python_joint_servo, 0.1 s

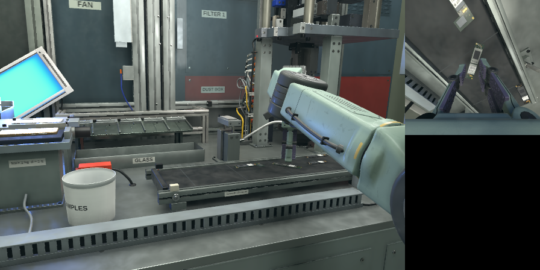R joints 46 103 100 39 74 94 -95, 516 -631 865, 0 0 -100, 18 -98 0, 28. Torso joints 580. Camera 342 363 1124, 43 -88 -20, -90 -44 1
arm.servo_j([0.802, 1.801, 1.745, 0.675, 1.291, 1.642, -1.653])
arm.gripper.move(0.028)
torso.move(0.580)

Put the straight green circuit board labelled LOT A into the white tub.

arm.servo_j([0.805, 1.797, 1.743, 0.668, 1.295, 1.642, -1.600])
